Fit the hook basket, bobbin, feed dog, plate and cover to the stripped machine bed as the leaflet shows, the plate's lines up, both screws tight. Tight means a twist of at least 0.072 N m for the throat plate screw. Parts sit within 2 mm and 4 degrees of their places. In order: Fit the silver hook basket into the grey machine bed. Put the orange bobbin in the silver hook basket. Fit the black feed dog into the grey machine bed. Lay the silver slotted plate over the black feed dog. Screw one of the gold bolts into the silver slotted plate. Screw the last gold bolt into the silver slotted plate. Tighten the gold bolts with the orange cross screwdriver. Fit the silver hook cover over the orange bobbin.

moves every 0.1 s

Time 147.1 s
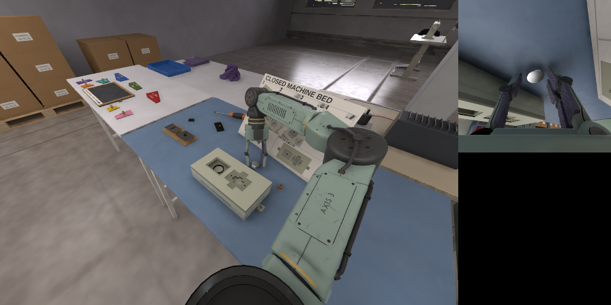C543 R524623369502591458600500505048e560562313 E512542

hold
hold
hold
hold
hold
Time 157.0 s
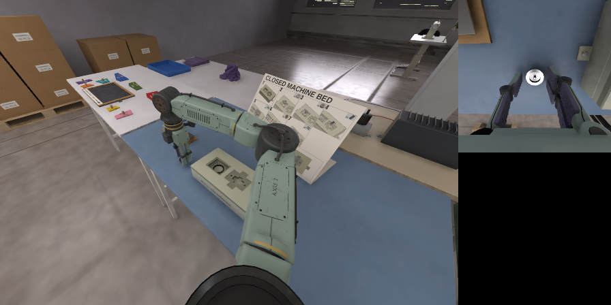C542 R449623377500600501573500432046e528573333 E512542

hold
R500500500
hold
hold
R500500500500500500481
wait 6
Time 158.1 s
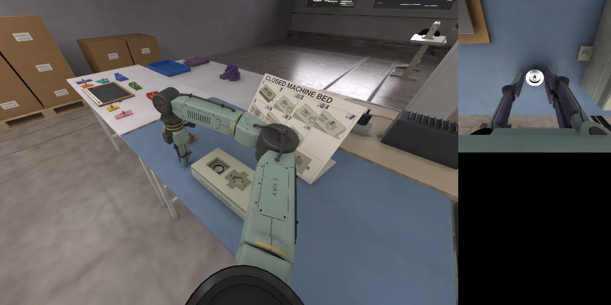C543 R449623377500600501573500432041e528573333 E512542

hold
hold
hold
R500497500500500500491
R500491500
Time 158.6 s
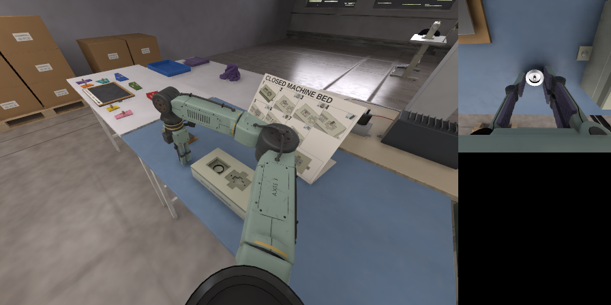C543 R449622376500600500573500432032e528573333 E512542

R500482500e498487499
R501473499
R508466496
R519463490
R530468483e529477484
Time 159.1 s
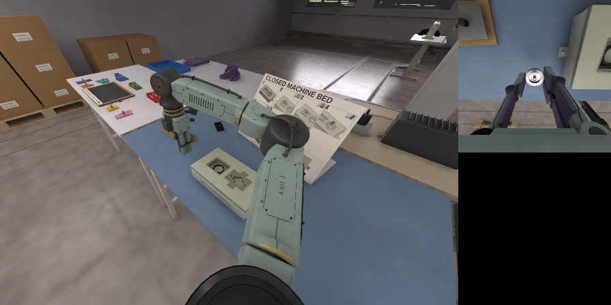C543 R455606374500600501573501432032e531566331 E512542

R540478478e540475477
R546486474e545482473
R548490473e545493472
R546491475e541500473
R544492476e537501473
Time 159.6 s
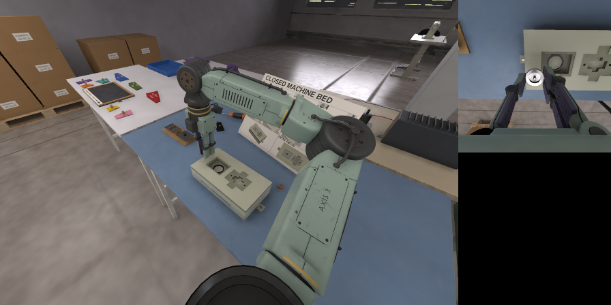C543 R478599360500600502573501432032e553558317 E512542

R535499481e529503477
R525510486e522508483
R514516492e513510491
R506516497e507508496
R501513499
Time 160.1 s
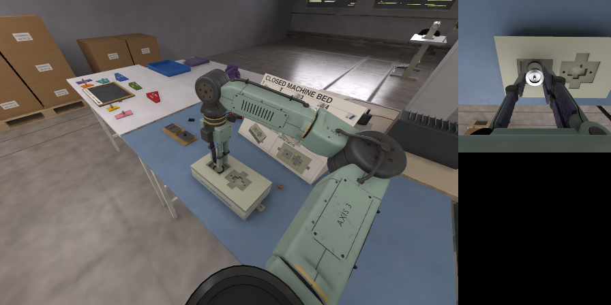C543 R488604355500600500573500432032e564562310 E512542

R500508500
R500504500
hold
R500501500
hold
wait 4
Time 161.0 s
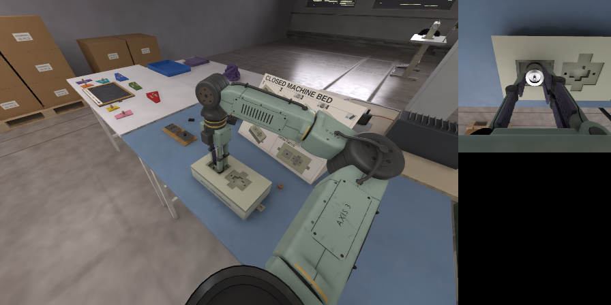C543 R488606355500600501573500432032e564563310 E512542

R501503501498500502500
R501506501497500503500
R501508501497500503500
R500509500497500503500
R500508500496500503500
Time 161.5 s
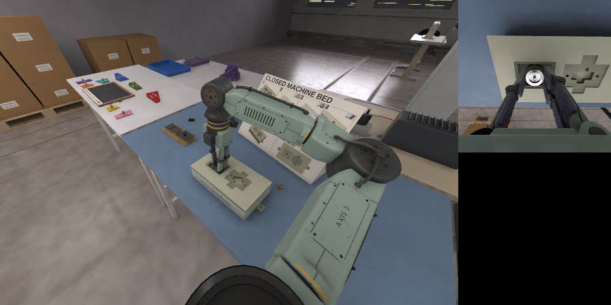C542 R488609355496600496573500432032e565567310 E512542

R501506501497500503500
R501504501498500502500
R500504500
hold
R500502500
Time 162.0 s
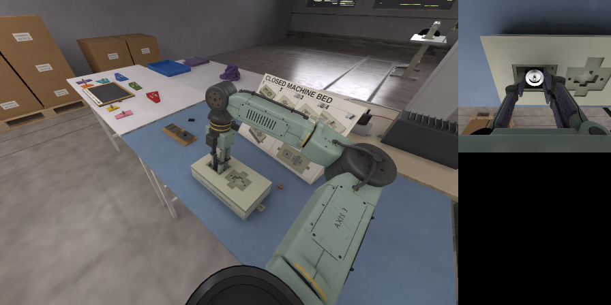C542 R488611355493599492573500432032e566570310 E512542

R501501501
R501501501501500499500
R500501500503500498500
R500501500504500496500
R499502499504500496500e499491499
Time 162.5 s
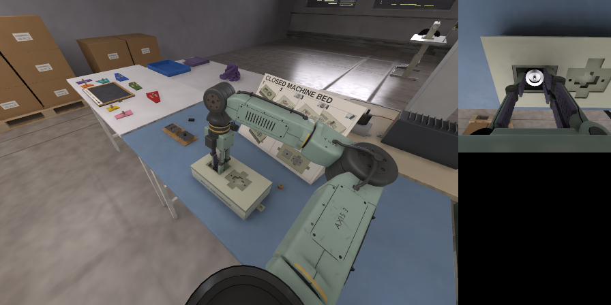C542 R488612356496600496573500432032e566569310 E512542

R499502499504500496500
hold
R500500499501500499500
hold
hold
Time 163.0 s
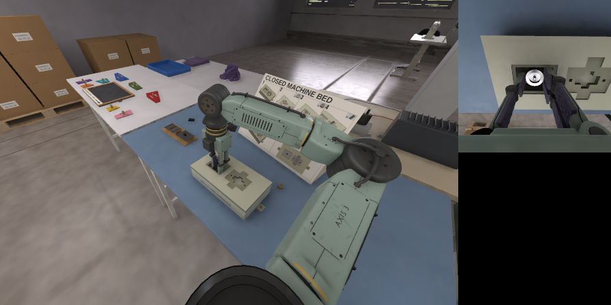C543 R488613355500600500573500432032e565566310 E512542

hold
R499500500500500500515
R499500500500500500505
hold
hold
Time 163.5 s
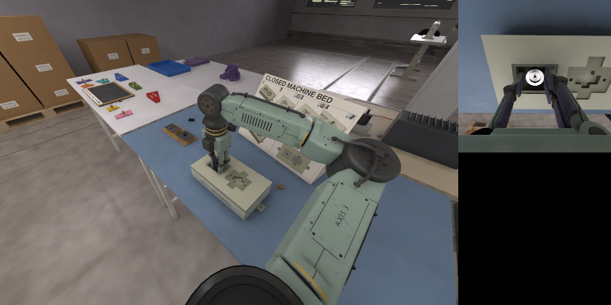C543 R488613355500600500573500432037e565566310 E512542

R500497500
R500492500
R501484500501500500500
R502477500
R509472499505500499500e505484490
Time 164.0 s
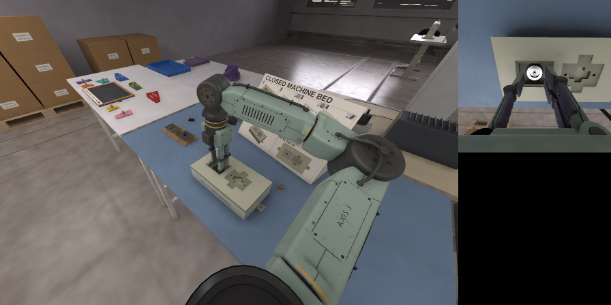C543 R489605355500600502573501432037e565564309 E512542

R520471496511500498500e516483477
R532477494518500497500e528489462
R542490493523500497500
R548499491523500497500
R550503490517500497500e535520442
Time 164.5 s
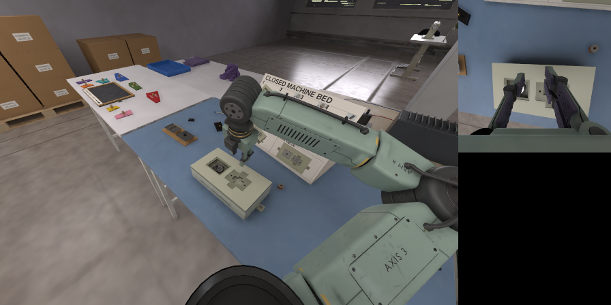C542 R509598351505593536574522436037e580563288 E512542

R549506489e526520448
R550509489497500500500e519520456
R549511488488500502500e511516469
R549513487479500503500e505498478
R542516488476500503500e501486487
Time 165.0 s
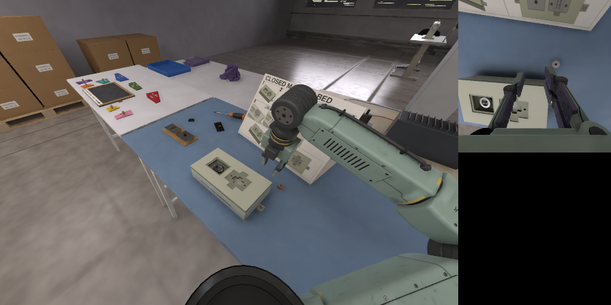C542 R535603345502598520573512433037e589570266 E512542

R536520490478500502500e499487495
R525522493485500502500e499490496
R515523496491501501500e499492497
R507521498496501500500e500498498
R502516499
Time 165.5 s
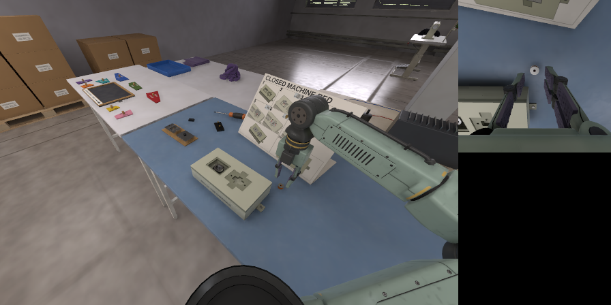C543 R545615342499600500573501431037e589566264 E512542

R500510500
R500507500
R500504500
hold
R500500500
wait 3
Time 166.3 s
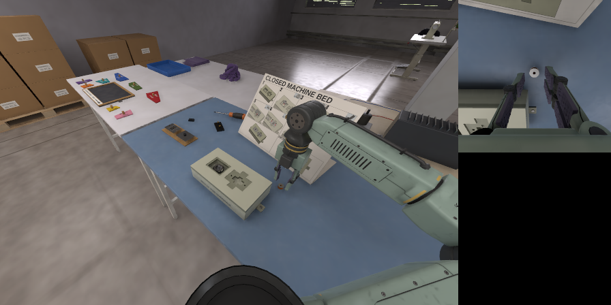C543 R545617342500600500573501431037e589568264 E512542

R500505501
R500510501499500499500
R499512500
R499510500
R500507500
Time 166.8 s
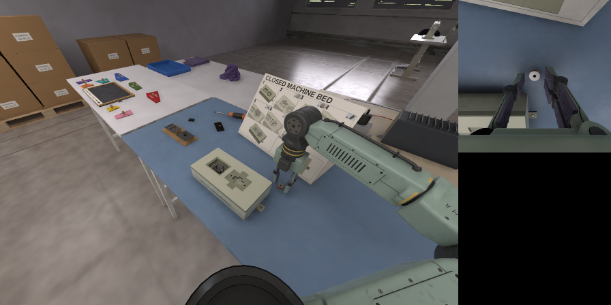C543 R545621342500600499573499431037e589570265 E512542

R500505500
hold
hold
hold
R500500500500500500475
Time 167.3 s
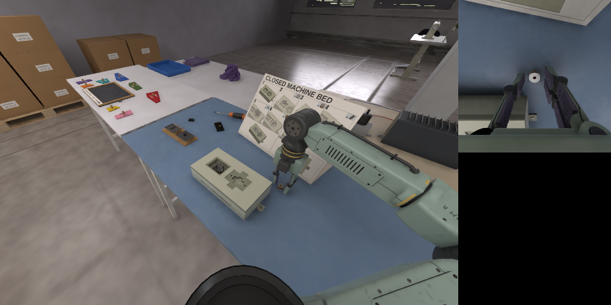C542 R545623342500600499573499431037e590571265 E512542

hold
hold
hold
hold
hold
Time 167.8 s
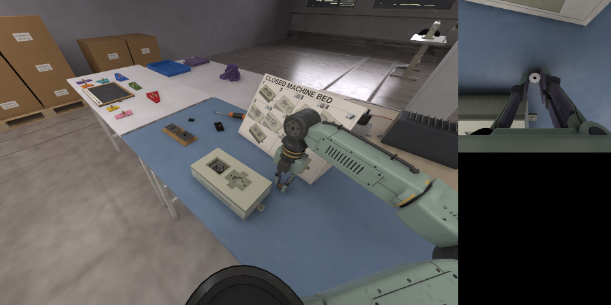C543 R545623342500600499573499431019e590571265 E512542

hold
hold
R500497500500500500490
R500490500
R499481500e498487500
R498473501
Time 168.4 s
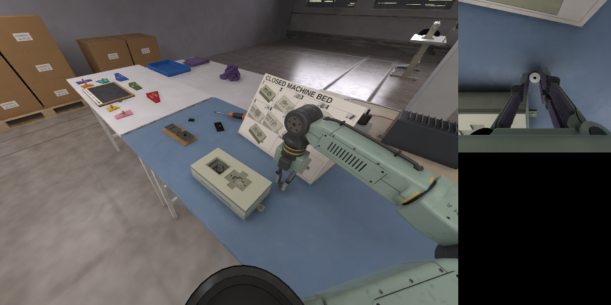C543 R545619342500600500573499431019e589568265 E512542

R491467503
R478465505
R464471508e488478526
R453481511e485480533
R448489512e483484536
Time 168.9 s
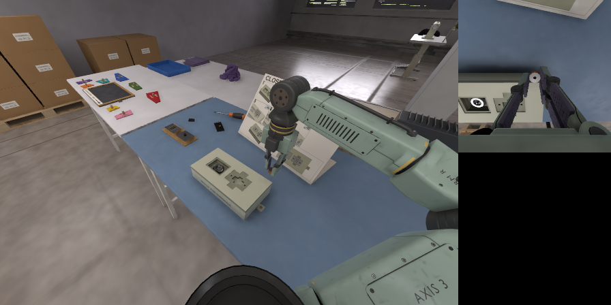C542 R531603346501600499573499431019e584558275 E512542

R445492512e480487539
R445492512500499501500e477487539
R445492512e474487538
R447493512e472489537
R451494511e472490533
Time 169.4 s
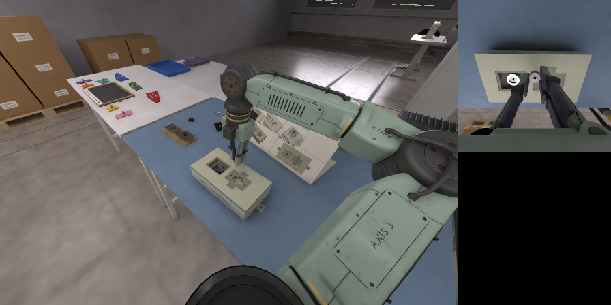C543 R502599352501600499573499432019e571551296 E512542

R459500509e475493527
R472510506
R484516504
R494516502
R499513500
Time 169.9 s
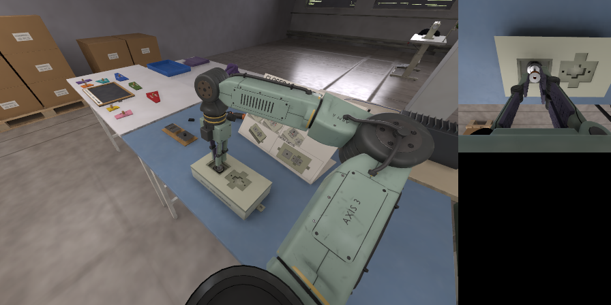C543 R488604355500600499573499432019e563551306 E512542

R500508499
R500505500
hold
hold
hold
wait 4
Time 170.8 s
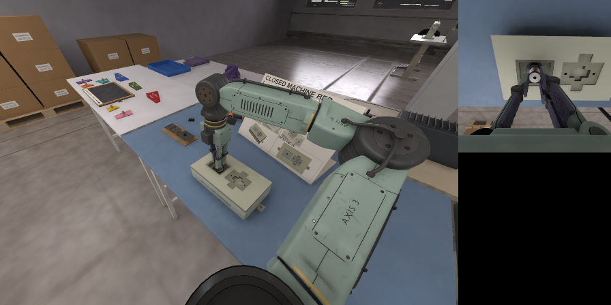C543 R488606355500600499573500432019e563552306 E512542

R501502500500500499500
R501504500
R500506500
R500507500501500500500
R500507500e501500499
